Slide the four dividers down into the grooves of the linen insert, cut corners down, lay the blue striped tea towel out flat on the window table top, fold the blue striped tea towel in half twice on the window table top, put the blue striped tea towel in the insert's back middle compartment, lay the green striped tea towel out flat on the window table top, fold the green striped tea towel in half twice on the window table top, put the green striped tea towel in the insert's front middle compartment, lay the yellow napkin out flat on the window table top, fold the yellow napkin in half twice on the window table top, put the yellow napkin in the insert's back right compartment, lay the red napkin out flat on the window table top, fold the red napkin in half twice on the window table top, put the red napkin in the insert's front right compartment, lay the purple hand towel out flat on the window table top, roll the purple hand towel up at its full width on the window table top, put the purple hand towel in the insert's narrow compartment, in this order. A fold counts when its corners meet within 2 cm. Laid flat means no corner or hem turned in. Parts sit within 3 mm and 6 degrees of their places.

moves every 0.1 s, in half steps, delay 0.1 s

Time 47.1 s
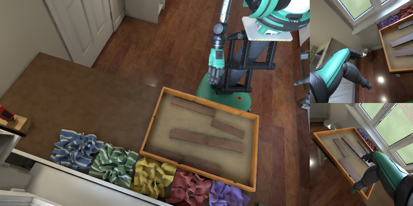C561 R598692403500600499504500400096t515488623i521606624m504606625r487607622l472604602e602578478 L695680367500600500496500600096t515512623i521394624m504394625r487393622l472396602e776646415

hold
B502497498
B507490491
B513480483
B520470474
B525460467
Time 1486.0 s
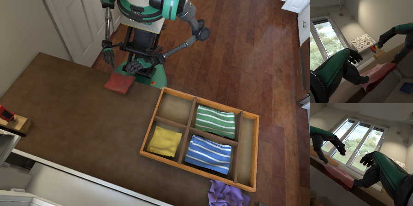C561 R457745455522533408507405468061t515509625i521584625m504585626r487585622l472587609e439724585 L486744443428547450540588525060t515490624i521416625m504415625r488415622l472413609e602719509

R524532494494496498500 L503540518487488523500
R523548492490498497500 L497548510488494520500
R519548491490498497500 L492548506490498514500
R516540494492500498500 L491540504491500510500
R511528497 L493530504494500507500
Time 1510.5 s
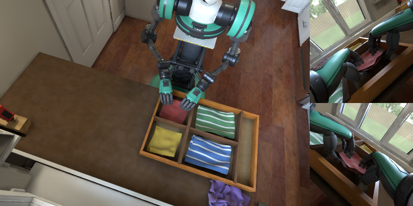C561 R548749391519590461497461408028t515525624i521568625m504569625r488569622l473571609e514735511 L567749385463591481553538575028t515475624i521432625m504432625r488431621l472430609e655738471

R500496506516500494500 L501496504516500494500
R500496506518500495500 L503496505518500495500
R500494506518500495500 L502494507518500495500
R502488507516500494500 L502488507518500495500
R504482509516500494500 L504482509516500494500e496498472
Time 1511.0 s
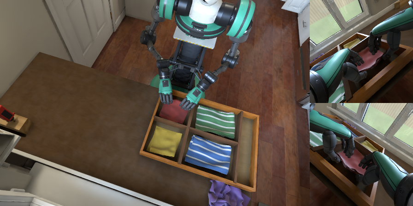C561 R548749394523594476496476403028t515525624i521568625m504569625r488569622l473571609e513735506 L567748388467594495555523580028t515475624i521432625m504432625r488431621l472430609e652738465

R502476509516500494500 L506478510514500496500e500496471
R501474511514500496500 L506476510512500495500e497496474
R498472508 L505472505509500498500
R494472507 L505472504502500499500
R491474504498500501500 L508474500498500501500
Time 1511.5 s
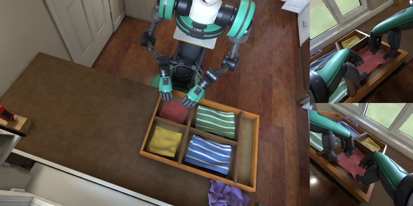C561 R549743396527595485495486401028t515525624i521568625m504569625r488569622l473571609e512734502 L568743390470595505555513582028t515475624i521432625m504432625r488431621l472430609e651737460

R491474502 L509474496496500501500
R491474502496500501500 L510474494496500501500
R491472504496500501500 L509472496496500501500
R493474504495500503500 L511474499496500501500
R493474504e486494498 L511474499496500501500
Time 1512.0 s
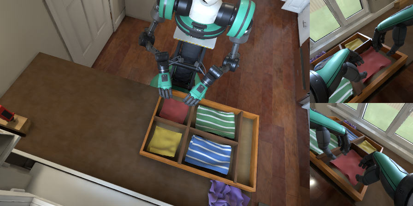C561 R546736397526595483495483402028t515525624i521568625m504569625r488569622l473571609e511734501 L571736389469595502555516582028t515475624i521432625m504432625r488431621l472430609e652736458

R493474504496500501500 L509472496495500503500
R491474504496500501500 L508474494
R493476502496498501500 L507476496496500501500
R493478502 L507478498496500501500
R495482503498500501500 L504482499
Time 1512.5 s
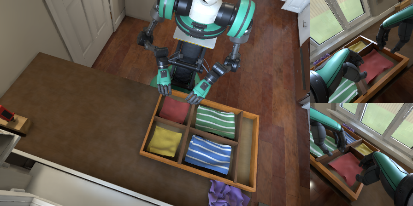C561 R544730398525595479496479402028t515525624i521568625m504569625r488569622l473571609e508732501 L573729388468595498555520581028t515475624i521432625m504432625r488431621l472430609e653736457

R496488501 L502488499
R498494499 L502492499
hold
hold
hold
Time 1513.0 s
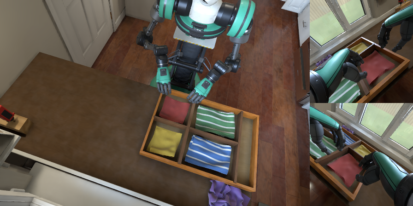C561 R543727398524594478496478402028t515525624i521568625m504569625r488569622l473571609e507732500 L574726388468595497555521581028t515475624i521432625m504432625r488431621l472430609e653735456

B501501500
B506503500
B513506500
R501500496500500500500 B520509500
R499502496 L500504494500500500500 B526511501
L501502498 B531513501
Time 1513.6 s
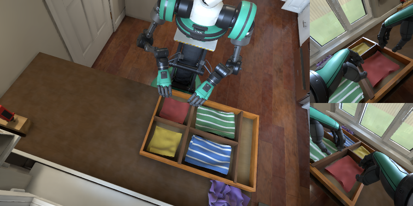C561 R544727391524594478496478403028t515525624i521568625m504569625r488569622l473571609e508732495 L574726381468595497555521581028t515475624i521432625m504432625r488431621l472430609e654735450

L500500500 B536516501
B539518500
B542518501
B543519501
B543519501
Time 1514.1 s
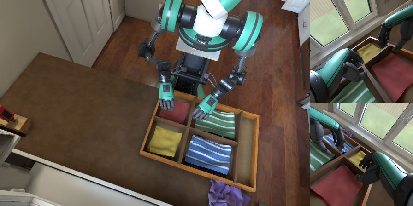C561 R547727370524594478496478403028t515525624i521568625m504569625r488569622l473571609e510732474 L577726360468595497554521581028t515475624i521432625m504432625r488431621l472430609e656736430

B541518500
B538517501
B535516501
B530514501
B525511500
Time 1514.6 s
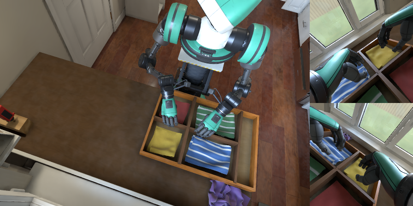C561 R549727348525594478496478402028t515525624i521568625m504569625r488569622l473571609e512732452 L579726338468595497554521581028t515475624i521432625m504432625r488431621l472430609e658735408

B518508500
B512505500
hold
hold
hold
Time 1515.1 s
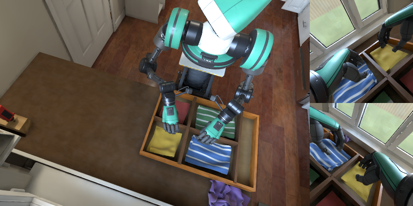C561 R550727340525594478496478402028t515525624i521568625m504569625r488569622l473571609e513732442 L580726330468595497554521581028t515475624i521432625m504432625r488431621l472430609e659735399

hold
hold
hold
hold
Ri500501500 L501498498t500501500i500499500m500499500r500499500l500499500
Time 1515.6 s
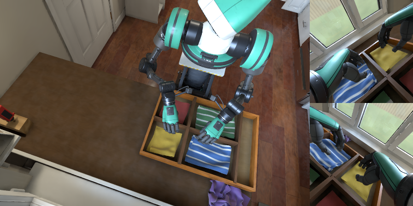C561 R550727340525594478496478402028t515525624i521568625m504569625r488569622l473571609e513732443 L580726330468595497554521581028t515475624i521432625m504432625r488431621l472430609e659735399

R499498498500498500500t500506500i500495500m500494500r500494500l500494500 L501498488499506498500t500506500i500493500m500493500r500494500l500493500
R496498493t500511500i500489500m500489500r500489500l500489500 L506498473499512496500t500508500i500492500m500492500r500493500l500492500
R493498488499496502500t500503500i500496500m500498500r500495500l500495500 L508496457498518493500r500494500
R492496485498494501500t501508498i500497499m500498499r500495500l500496500 L511494447498522491500
R490496483498492501500t500501500i500498500m500497500 L514492435496526491500
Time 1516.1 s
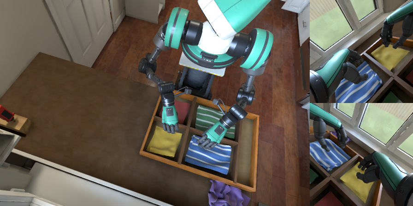C561 R549727339524594478499478403014t515532624i521561625m504562625r488561622l472563609e512731441 L581726324471596499563520575043t515482624i521424625m504424625r488424621l472422609e660734394

R489496480498490501500t500502500l500497500 L517490426497530489500
R490496478497490503500t500501501i500497501m500496501 L514490421495532488500
R490498478499492502500t501509498i500496499m500498499 L514492421495534488500
R490496478499492502500t500501500i500499500m500499500 L512494427495534488500
R489496480498490501500 L515498432494532490500
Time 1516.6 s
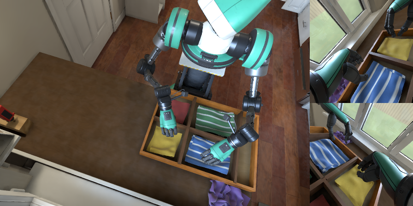C561 R546726334525595479507477403002t516540623i521556625m504557625r488558622l472560609e510729437 L585724305482598503583514554044t515483624i521424625m504424625r488423621l472422609e659723375

R489496480497490503500 L517504438492532491500
R489496480498490501500 L518510445492532491500
R491496479498490501500 L519514449492532491500
R490498478498492501500 L520518452490532493500
R490498478497492503500 L520520452490534493500
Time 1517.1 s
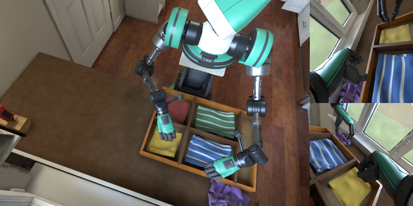C561 R544725328525595479516475405006t515537624i521558625m504557625r488558622l472560609e508727433 L590727290491600501596509527044t515483624i521424625m504424625r488423621l472422609e655712363

R491498481497490503500 L522520452490534493500
R491496481499490502500 L519520454490532493500
R489498480499492502500 L519520455490532493500
R490496483498492501500 L516516459491528493500
R494496486498494501500 L516512467493524494500
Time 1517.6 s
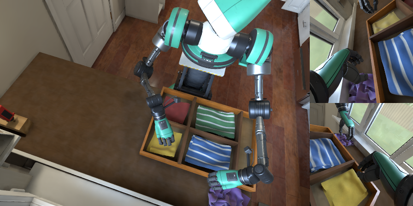C561 R541725322524595480525474407006t515537624i521558625m504557625r488558622l472560609e506724427 L596733277496600494600503495044t515483624i521424625m504424625r488423621l472422609e648696352

R495496488499496502500 L511508476495518495500
R498498493500496500500 L509504484495512496500
L504502493
hold
L502500501
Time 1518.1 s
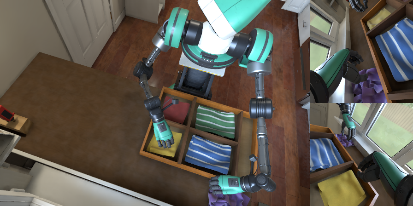C561 R540725321525595480528474408006t515537624i521558625m504557625r488558622l472560609e506723426 L598734273498600491599501485044t515483624i521424625m504424625r488423621l472422609e643687350

hold
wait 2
L500508500
L500516500
L500526500498498499500
L500534500
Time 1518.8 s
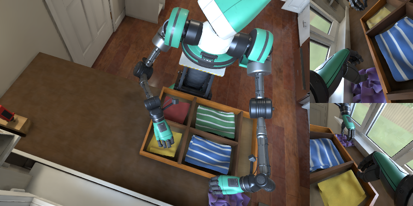C561 R540725321525595480528474408006t515537624i521558625m504557625r488558622l472560609e506723426 L598736273498600491599501485044t515483624i521424625m504424625r488423621l472422609e643688350

L500540500496496501500
L498538499
L500532500
L500520500498498499500
L502510501
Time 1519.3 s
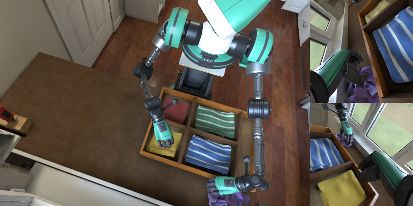C561 R540725321525595480528474408006t515537624i521558625m504557625r488558622l472560609e506723426 L598745273498599489599501488044t515483624i521424625m504424625r488423621l472422609e643692351

hold
hold
hold
L499500502
L499504502
L500508500
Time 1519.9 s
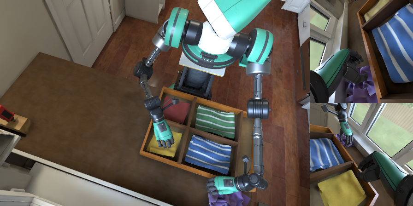C561 R540725321525595480528474408006t515537624i521558625m504557625r488558622l472560609e506723426 L598746273499599488599500488044t515483624i521424625m504424625r488423621l472422609e644693352

L500510500
L500510500
L500512500
L500510500
L500510500
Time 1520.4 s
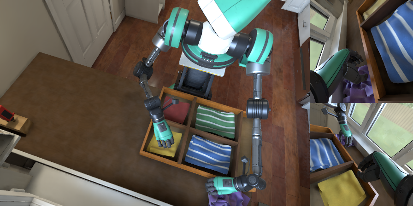C561 R540725321525595480528474408006t515537624i521558625m504557625r488558622l472560609e506723426 L598749273499599488599500488044t515483624i521424625m504424625r488423621l472422609e643693351

L500510500
L498510499
L500510500
L499512502
L501510502
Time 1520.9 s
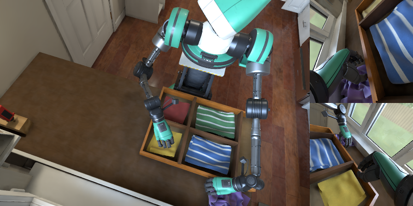C561 R540725321525595480528474408006t515537624i521558625m504557625r488558622l472560609e506723426 L598752272499599488599500488044t515483624i521424625m504424625r488423621l472422609e641692351

L502508501
hold
hold
hold
Lt500494500i500504500m500505500r500505500l500505500
hold
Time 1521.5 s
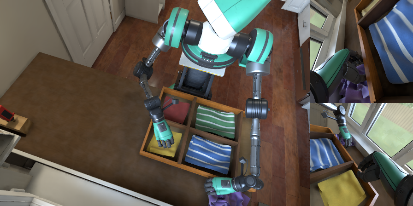C561 R540725321525595480528474408006t515537624i521558625m504557625r488558622l472560609e506723426 L598754273499599488599500488043t515482624i521424625m504424625r488423621l472422609e641691351

Li500504500m500505500r500505500l500505500
Lt500496500i500504500m500505500r500504500l500505500
L499500502t500496500i500504500m500505500r500504500l500505500
Li500504500m500505500r500504500l500505500
Lt500496500i500504500m500505500r500504500l500505500
